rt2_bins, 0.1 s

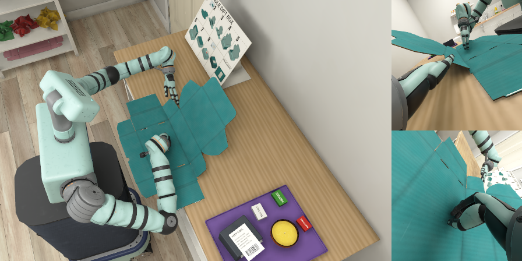R 420 32 856, 23 -7 -97, 29 96 0, 8, tips 13 29 104, 18 49 105, 3 50 105. L 492 309 849, -32 -34 -89, -23 93 -27, 25, tips 47 -87 62, 22 -120 82, 4 -129 86. Base. Camera 298 -733 2202, 17 51 -84, 95 -30 1

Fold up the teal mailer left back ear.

0 128 128 128 130 136 132 221 128 128 128 128 128 128 128 128 128 128 131 124 130 105 128 178 128 128 128 128 129 128 128 128 128 128 128 128
